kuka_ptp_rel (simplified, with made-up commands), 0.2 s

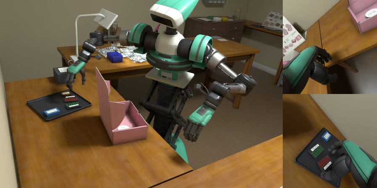R joints 62 75 -50 116 56 -73 51, 527 -327 927, -1 1 -100, 98 -19 -1, 68, tips 15 5 124, 24 88 126, 6 88 125, -10 40 66, -21 39 60. L joints 46 66 -26 96 75 -68 -6, 562 368 917, 0 1 -100, -93 37 1, 47, tips 15 -16 125, 21 -78 126, 4 -78 125, -13 -78 122, -27 -80 109. Torso joints 213. Base. Camera 1427 564 1525, -79 -42 -46, -50 86 8

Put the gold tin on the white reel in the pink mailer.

R: PTP_REL {A1 -1.33, A2 2.04, A3 0.66, A4 -4.95, A5 1.02, A6 3.63, A7 -2.61}
L: GRIP(47.2)
